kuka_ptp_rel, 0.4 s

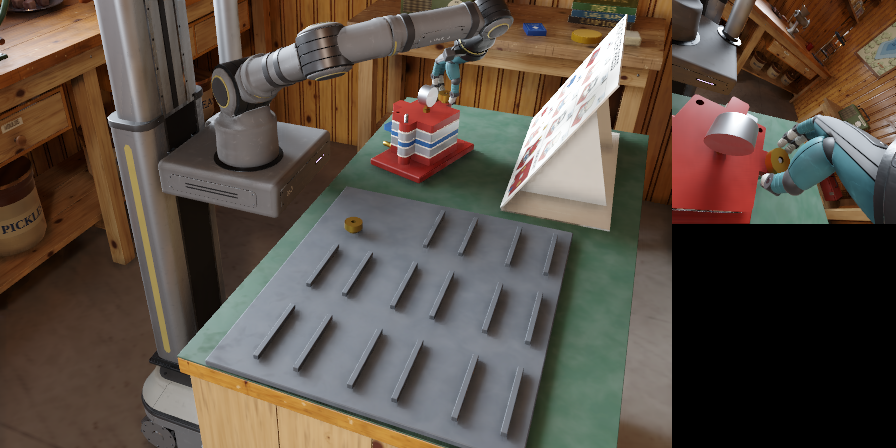R joints -151 -61 -96 72 -24 94 -89, 438 177 123, 0 0 -100, -71 70 0, 41, tips 13 13 104, 18 66 106, 3 66 105. Torso joints 490. Base. Camera 728 -1112 657, -32 77 -55, 92 38 -1

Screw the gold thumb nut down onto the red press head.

GRIP(10.1)
SET_thumb({thumb_x -0.1, thumb_y 12.1, thumb_z -1.9})
SET_index({index_x -1.0, index_y -11.1, index_z -1.8})
SET_middle({middle_x 0.0, middle_y -6.7, middle_z -0.9})
